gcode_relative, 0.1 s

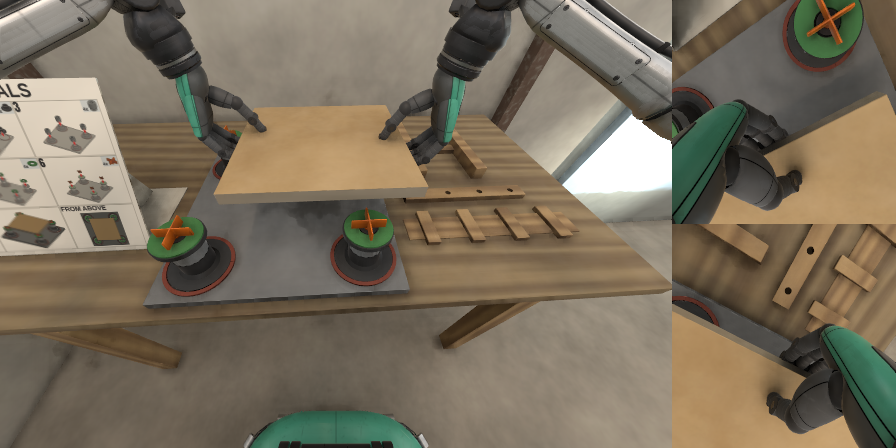R 603 -99 152, 9 77 -63, -3 -63 -77, 21, tips 17 30 123, 22 68 126, 4 64 127, -12 67 122, -27 78 109. L 631 157 150, 17 -77 -61, 10 -61 79, 20, tips 16 -28 123, 21 -65 126, 5 -62 127, -12 -64 122, -28 -75 109. Base. Head 0 32. Camera 222 2 368, 65 0 -76, 0 -100 0

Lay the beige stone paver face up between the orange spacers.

T1 G91 G1 X0.0 Y0.0 Z0.0 A0.0 B0.0 C0.0 S5.9
T2 G91 G1 X-0.3 Y0.1 Z0.3 A0.0 B0.0 C0.0 S5.2
M100 (base) -2.8 15.1 -0.1
